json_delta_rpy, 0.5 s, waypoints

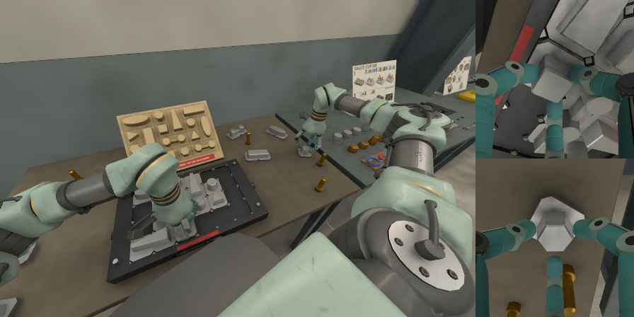R 403 -642 18, 0 0 -100, -67 -74 0, 42, tips 0 -29 146, 25 14 146, -24 14 147. L 348 -26 41, 0 0 -100, 64 77 0, 33, tips 0 24 145, 21 -12 146, -21 -12 146. Base. Camera 94 -49 493, 61 -40 -69, -55 -84 0

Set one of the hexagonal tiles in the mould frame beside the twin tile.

{"right": {"position": {"x": 0.5, "y": 0.1, "z": -9.2}, "rotation": {"roll": 0.0, "pitch": -0.1, "yaw": 0.0}, "thumb": {"thumb_x": 0.0, "thumb_y": -0.1, "thumb_z": 0.0}, "index": {"index_x": -0.5, "index_y": 0.3, "index_z": 0.1}, "middle": {"middle_x": -0.4, "middle_y": 0.1, "middle_z": 0.1}}, "left": {"position": {"x": 0.2, "y": 1.0, "z": -9.6}, "rotation": {"roll": -0.2, "pitch": -0.4, "yaw": 0.0}, "grip": 0.13, "thumb": {"thumb_x": 0.0, "thumb_y": -27.5, "thumb_z": -14.7}, "index": {"index_x": -33.1, "index_y": 18.9, "index_z": -23.3}, "middle": {"middle_x": 32.2, "middle_y": 21.7, "middle_z": -25.0}}, "base": {"forward": 0.0, "left": -0.1, "turn_left": 0.0}}
